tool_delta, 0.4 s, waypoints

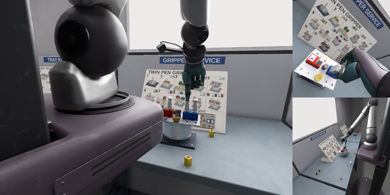R 160 125 570, 1 100 1, 33 -1 94, 16, tips 15 25 125, 15 69 125, 6 43 74, -10 40 66, -22 39 59. Base. Camera 311, 0 23 97, 100 -1 0

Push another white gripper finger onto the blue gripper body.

R500500535500500500501t500500500i500501500m500500500r500500500l500500500
